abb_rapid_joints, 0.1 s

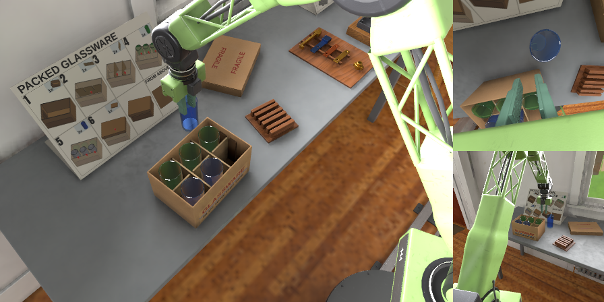R joints 13 35 101 0 45 4, 825 -181 149, 0 0 -100, -29 -96 0, 24. Torso joints 555. Base. Camera 491 384 907, 20 -52 -83, -93 -38 1
MoveAbsJ [13.3,34.8,100.7,0.1,44.8,3.7], vmax, fine, tool0;
g_MoveTo 24.0;
Set_torso [555.0];
Set_base [0.0,0.0,0.0];

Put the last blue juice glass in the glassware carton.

MoveAbsJ [14.3,37.0,96.3,0.0,46.5,2.8], vmax, fine, tool0;
Set_base [0.0,-0.1,0.0];
